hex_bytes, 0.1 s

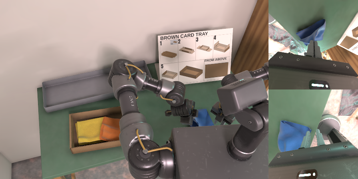R 402 1147 661, 0 100 0, 71 0 -70, 20. L 267 1108 682, 42 85 32, 19 -43 88, 2. Base. Camera 1203, -2 79 61, 100 2 0

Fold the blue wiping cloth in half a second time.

7F4810801854804817D097FF7ED8078097F481CFF7800800800
